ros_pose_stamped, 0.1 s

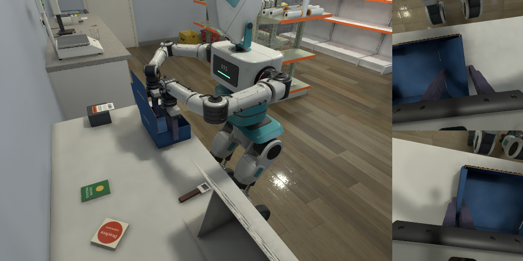R 410 -270 811, 1 -1 -100, 1 100 -1, 9. L 412 -26 829, 0 1 -100, 1 100 1, 63. Base. Camera 748 871 1522, -38 -72 -58, -88 47 -1
right_pose: {position: {x: 0.4096, y: -0.2695, z: 0.8108}, orientation: {x: 0.004, y: 1.000, z: -0.004, w: 0.004}}
right_gripper: {position: 0.0087}
left_pose: {position: {x: 0.4119, y: -0.0262, z: 0.8291}, orientation: {x: -0.006, y: -1.000, z: -0.005, w: 0.002}}
left_gripper: {position: 0.0625}
base: {forward: 0.0000, left: 0.0000, turn_left: 0.000}

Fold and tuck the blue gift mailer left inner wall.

right_pose: {position: {x: 0.4078, y: -0.2676, z: 0.7988}, orientation: {x: 0.004, y: 1.000, z: -0.003, w: -0.005}}
right_gripper: {position: 0.0000}
left_pose: {position: {x: 0.4139, y: -0.0222, z: 0.8231}, orientation: {x: -0.005, y: -1.000, z: -0.007, w: 0.003}}
left_gripper: {position: 0.0624}
